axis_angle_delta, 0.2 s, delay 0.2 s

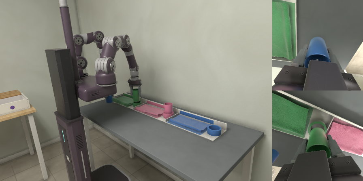R 438 -3 114, 0 -1 -100, 53 -85 1, 58. L 268 158 108, 0 0 -100, -100 1 0, 57. Base. Camera -525 -1181 593, 61 74 -28, 76 -65 -7

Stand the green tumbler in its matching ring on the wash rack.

right position: 0.4 0.8 0.0; rotation: 0.88 -0.47 -0.05 0.5; gripper: 4.7
left position: 0.0 0.0 0.0; gripper: 4.8
base: 0.0 0.0 0.0
